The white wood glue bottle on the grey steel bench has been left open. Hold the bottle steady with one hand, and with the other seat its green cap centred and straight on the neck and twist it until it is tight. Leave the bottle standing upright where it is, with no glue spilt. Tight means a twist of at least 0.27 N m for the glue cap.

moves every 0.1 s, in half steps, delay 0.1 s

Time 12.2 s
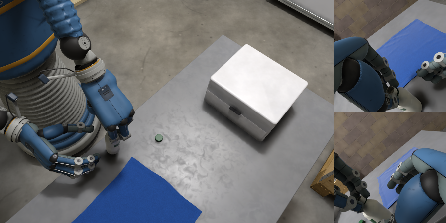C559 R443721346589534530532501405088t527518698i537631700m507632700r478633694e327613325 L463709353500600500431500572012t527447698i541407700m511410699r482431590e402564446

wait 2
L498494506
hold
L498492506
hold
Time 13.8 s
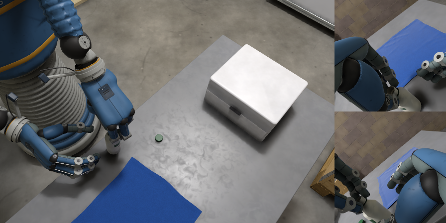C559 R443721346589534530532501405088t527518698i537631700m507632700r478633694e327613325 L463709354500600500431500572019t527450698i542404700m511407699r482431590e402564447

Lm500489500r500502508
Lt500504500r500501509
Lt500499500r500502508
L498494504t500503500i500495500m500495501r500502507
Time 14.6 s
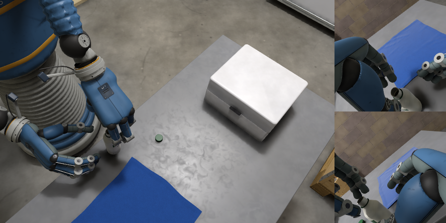C559 R443721346589534530532501405088t527518698i537631700m507632700r478633694e327613325 L463706354500600500431500572049t526462698i542388700m511388700r482435606e403561449

L539440514500488500500
L576452524500478502500
L604474530500474502500
L616500535500474502500
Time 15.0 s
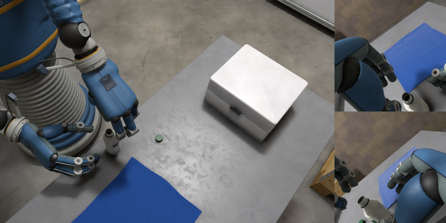C559 R443720346589534530532501405088t527518698i537631700m507632700r478633694e327613325 L470697356500600500425500567050t526463698i542388700m511387699r482435606e409558454

L616526535500478500500
L608548534498478500500e565562480
L596568530498478498500e550576465
L582588527498478496500e533590450
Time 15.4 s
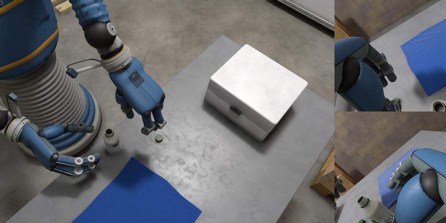C559 R443721346589534530532501405088t527518698i537631700m507632700r478633694e327612325 L490702361498600501417498556050t526463698i542387700m511387699r482435606e421565454

L561604520498478496500
L543612513498478496500
L525606509498480494500
L510592505500484494500e486596441
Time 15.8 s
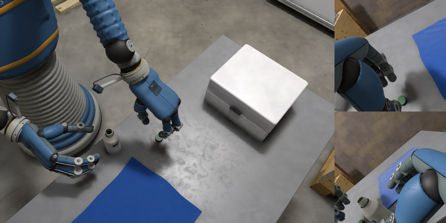C559 R443721346589534530532501405088t527518698i537631700m507632700r478633694e327613325 L501719364497600500410497544050t526463698i542387700m511387699r482435606e423579445

L502570504500486494500e491578456
L498550502e502562472
L498528502500494496500e505544482
Le505530490
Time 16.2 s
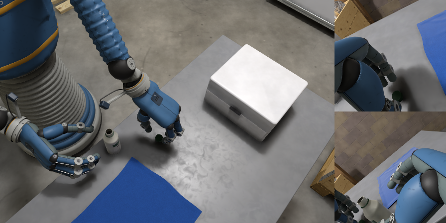C559 R443721346589534530532501405088t527518698i537631700m507632700r478633694e327612325 L502732364499600500407499537050t526463698i542387700m511387699r482435606e421588440

hold
hold
hold
Lt500497500i500502500m500501500
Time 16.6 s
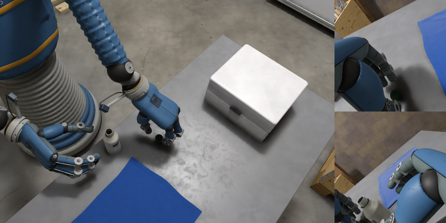C559 R443721346589534530532501405088t527518698i537631700m507632700r478633694e327613325 L502733364500600500407500537050t526463698i542387700m511387699r482435606e420589439

L500500504t500494500i500506500m500505500
L502504506t500494500e528520506
L504508508t500496500i500505500m500505500e533522508
L506508508i500502500m500501500e535522508
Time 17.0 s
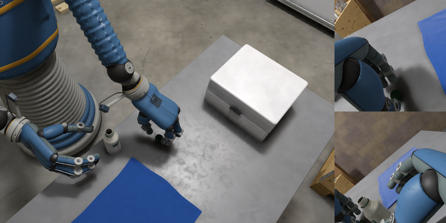C559 R443721346589534530532501405088t527518698i537631700m507632700r478633694e327613325 L502733364500600500407500537040t527458698i542392700m511391699r482435606e420589439

L506510508m500501500e532524506
L504510506t500497499i500502499m500501499e530524506
L502510506t500499500i500501500m500502500e530526506
L502510504e530526506
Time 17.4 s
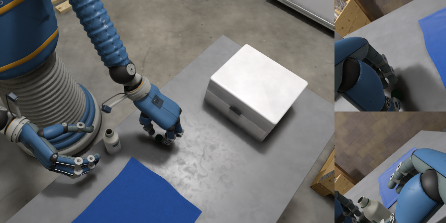C559 R443721346589534530532501405088t527518698i537631700m507632700r478633694e327613325 L503736365500600500407499537035t527455698i542396699m511394699r482435606e424591440

L500510504i500499500e528524506
L500510504e530526506
L498512504e528526506
L498512502e530528506
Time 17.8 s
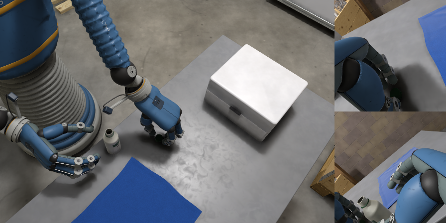C559 R443721346589534530532501405088t527518698i537631700m507632700r478633694e327613325 L504737365500600500407500537035t527456698i542395699m511395699r482435606e425592440

L498512502e528526506
L498512504498500498500e530526506
L498512504
L498512504
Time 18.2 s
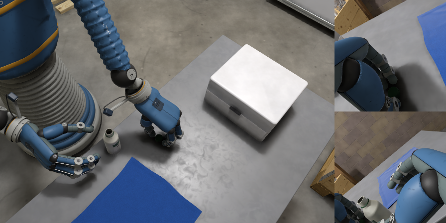C559 R443721346589534530532501405088t527518698i537631700m507632700r478633694e327613325 L504740365500600500407500537035t527456698i542395699m511395699r482435606e427593441

L498498504500500500500
hold
hold
hold
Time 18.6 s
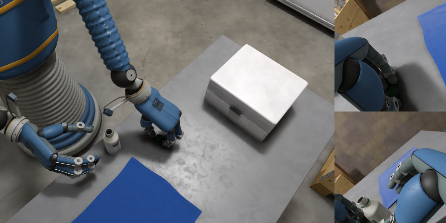C559 R443721346589534530532501405088t527518698i537631700m507632700r478633694e327613325 L504740365500600500407500537035t527456698i542395699m511395699r482435606e429593441

hold
hold
Lt500495499i500503500m500504500
Lt500494500i500504500m500505500
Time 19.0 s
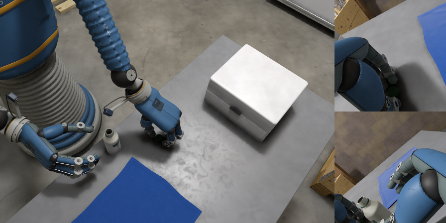C559 R443721346589534530532501405088t527518698i537631700m507632700r478633694e327613325 L504740365500600500407500537035t527456698i542395699m511395699r482435606e428593441

Li500504500m500505500
Lt500497500i500504500m500505500
Lt500496500i500504500m500505500
Lt500495500i500504500m500505500
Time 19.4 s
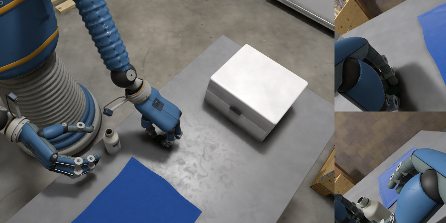C559 R443721346589534530532501405088t527518698i537631700m507632700r478633694e327613325 L504740365500600500407500537024t527450698i542399699m511401699r482435606e428593441

Lt499500500i500499500m500505500
Lm500501500
Lt500492498i499504499m500502499r500500499
Lt501485496i499507498m499504497r500500495
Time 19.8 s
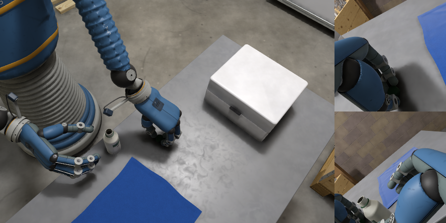C559 R443721346589534530532501405088t527518698i537631700m507632700r478633694e327613325 L504740365500600500407500537022t526450698i542400700m511405700r482435606e428593441

Lt501484496i499508498m499505497
Lt501487497i499507499r500500495
Lm500504499r500500495
R502498504t500505500i500495500m500495500r500495500 L498486504498498500500i499507498e525508513
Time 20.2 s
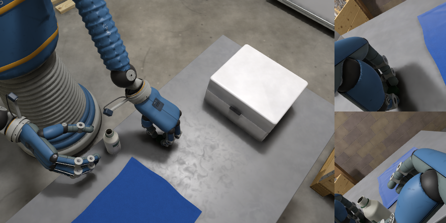C559 R443721346589534530532501405088t527518698i537631700m507632700r478633694e327613325 L504740365500600500407500537018t526447698i542401700m511406699r482435600e428593441

R508502508 L496464502500492500500r500499496e535494524
R519506513t500505500i500495500m500495500r500495500 L494432502500484500500t502487496i499508497m500506497r500499496e534474532
R529510518i500499500m500499500 L488400499500476500500t502485495i498509497r500499496e524458535
R535512520t500508500i500496500m500498500 L480382497500470500500t502483495m500507497r500499496e510452529
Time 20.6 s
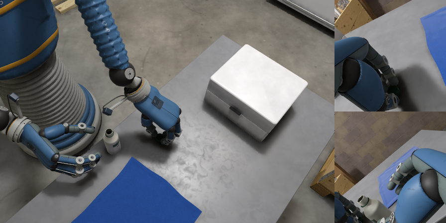C559 R444721346589534530532501405079t527522698i537627700m507627700r478628694e328613325 L504736365501600500406501533018t526447698i542401700m511406699r482434595e429590443

R537514522t500501500i500498500m500499500 L470374494500466502500t502482495i498510497r500498497
R537512522i501500500 L457378491500462504500e499462520
R539512518i500502500 L447384487502460504500r499498499e501474516
R537512518t500502500i500499500m500499500r500497500 L435396484502458504500e500490508
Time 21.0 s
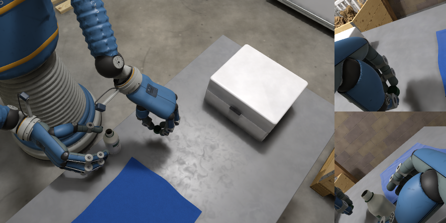C559 R451724349589534530532501405074t527525698i537624700m507626700r478627694e334617328 L500716364502600499401502514017t526447698i542401700m511406699r482432591e426578447

R535510516t500507500i500495500m500498500 L429406482502456504500e504504500
R527508512t500505500i500495500m500495500r500495500 L421424481502456504500e510522491
R521504509t500501500i500499500m500499500r500496500 L417436479500456504500e509534483
R512504507t500506499i500497499m500497499r500494500 L415454479500456504500e504550472
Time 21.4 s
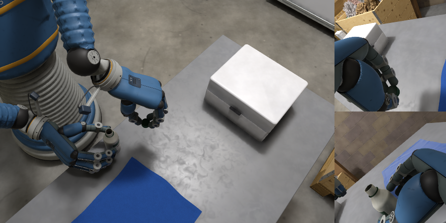C559 R457726351589534530532501405067t527530698i537621700m507623700r478623694e339620330 L489700361502600499401502488017t526447698i542401700m511406699r481431590e423574449

Rt500504500i500495500m500495500r500495500 L412468477500456504500e504566464
R502498506498500500500i500496500r500495500 L412484477502456504500e507586457
Rt499503500i500496500m500496500r500495500 L415498479502458504500e507598453
Rt499504500i500496500m500495500r500495500 L423510483500460504500e501600452
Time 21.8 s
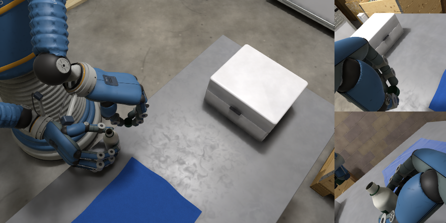C559 R458727352589534530532500405058t527534698i537617699m507618700r478616694e341620331 L472693356502600499409502459017t526447698i542401700m511406699r481431590e422582443

Ri500496500m500495500r500495500 L435518486500462504500
Rt500499500i500496500m500495500r500495500 L447520491500468504500
R500496502i500496500m500495500r500495500 L460520494500476504500
Ri500501500m499500500r500495500 L474514498498486504500
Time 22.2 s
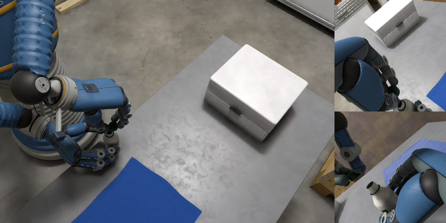C559 R458727352589534530532500405051t526535698i537612699m507612700r478609694e341620331 L462696353501600500420501440017t526447698i542401700m511406699r481431590e419594436

Rt501508499i500498500m500499500r500499500 L486506501498494502500
Rt501515498i500495499m500498499
R500496504t501519496i500491498m500496498
Rm500495498r500498499
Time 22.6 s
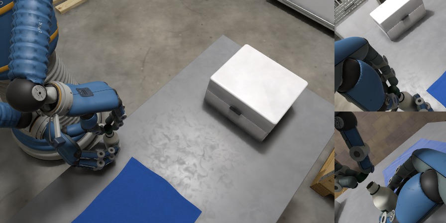C559 R459727352589534530532500405048t527538698i537611700m507612700r478607694e341620331 L459698352500600500423500437017t526447698i542401700m511406699r481431590e418595436

Rt501517497i500489498m500493499r500496499
Rm500493499
Lt503483496i498511497
R500496504i499491498
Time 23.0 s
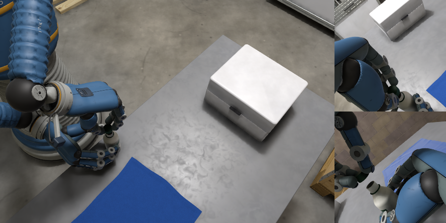C559 R459727352589534530532500405046t527538698i537610699m507611700r478606693e341620331 L459698352500600500423500437017t526447698i542401700m511406699r481431590e418595436

hold
hold
hold
R500496504 L498500506
L500504508
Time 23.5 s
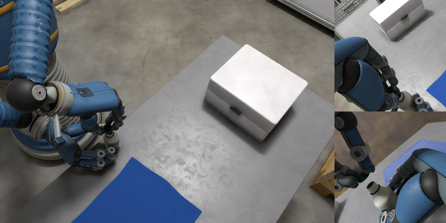C559 R459727352589534530532500405046t527538698i537610699m507611700r478606693e341620331 L459698352500600500423500437018t527447698i542401700m511406699r481431590e418595436

L500508508e508534492
R500496504 L500510508e512538491
L498510508e516540493
L498510508e511538489
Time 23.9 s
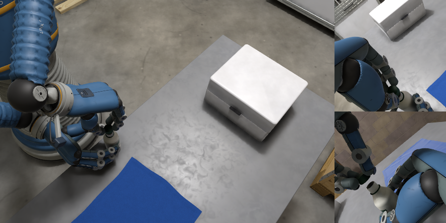C559 R459727352589534530532500405046t527538698i537610699m507611700r478606693e341620331 L459700353500600500423500437018t527447698i542401700m511406699r481431590e419596436

L500510506e508536492
L498510506
L498510504
L498510504
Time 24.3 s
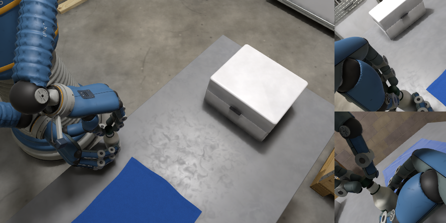C559 R459727352589534530532500405046t527538698i537610699m506610700r478606693e341620331 L459702353500600500423500437018t527447698i542401700m511406699r481431590e421598436

L500510504
L500510504
L500510506
L498510506
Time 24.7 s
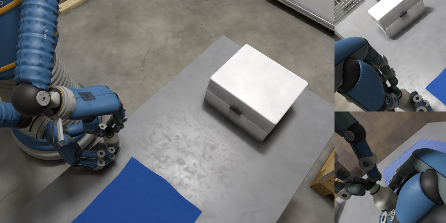C559 R459727352589534530532500405046t527538698i537610699m506610700r478606693e341620331 L459704353500600500423500437018t527447698i542401700m511406699r481431590e421599436

L498510506
L498508504
Rt500518496 L498506504
L498496504
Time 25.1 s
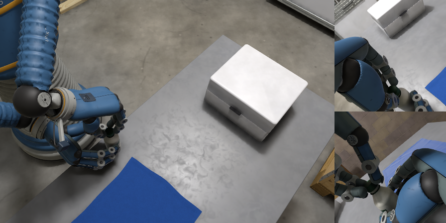C559 R459727352589534530532500405046t527538698i537611699m506611700r478606693e341620331 L459706353500600499423500437018t527447698i542401700m511406699r481431590e421600435

hold
hold
Lt502482494m499505498
hold
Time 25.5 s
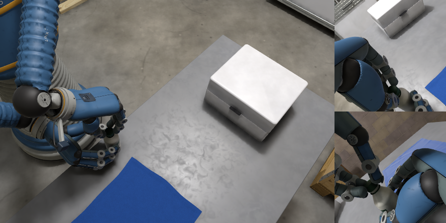C559 R459727352589534530532500405046t527538698i537611699m506611700r478606693e341620331 L459706353500600500423500437018t527447698i542401700m511406699r481431590e421600435

hold
L502498506500528500500e523494513
L502498506500556500500e544464535
L502496506500580500500
